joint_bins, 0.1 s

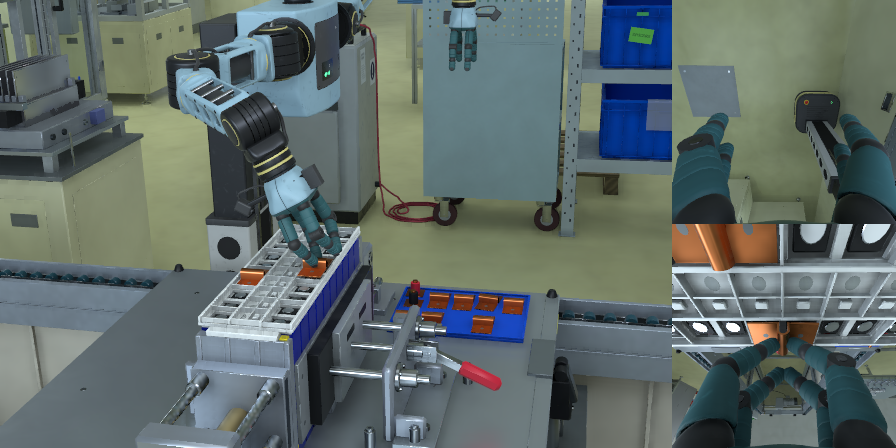R joints 93 109 -95 62 -69 69 39, 302 -745 236, 47 0 -88, -1 100 0, 6, tips 19 -12 131, 19 10 131, -19 6 130, -19 -6 130. L joints -5 108 18 121 112 -92 125, 370 342 337, 0 0 -100, 0 -100 0, 112, tips 19 66 131, 19 -66 131, -19 -66 131, -19 66 131. Torso joints 821. Base. Camera 666 -2009 734, -25 91 -33, 97 25 -3

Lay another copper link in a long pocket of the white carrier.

128 128 127 128 129 127 127 0 128 128 128 128 128 128 128 128 128 128 128 128 128 128 128 128 128 128 128 255 128 128 128 128 128 128 128 128 128 128 128 128 128 128 128 128
